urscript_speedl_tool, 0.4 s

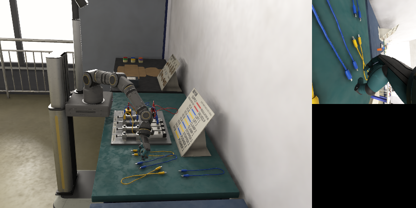R -41 787 1143, -45 86 -23, 46 0 -89, 13, tips 14 21 90, 14 57 92, 5 37 62. Base. Camera 832, 2 39 92, 100 -6 0

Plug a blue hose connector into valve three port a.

speedl(in_tool([0.009, -0.001, 0.009, 0.00, 0.00, 0.00]), a=5)
rq_move(212)
set_thumb([0.000, 0.000, 0.000])
set_index([0.000, 0.000, 0.000])
set_middle([0.000, 0.000, 0.000])
set_base([0.000, 0.000, 0.000])
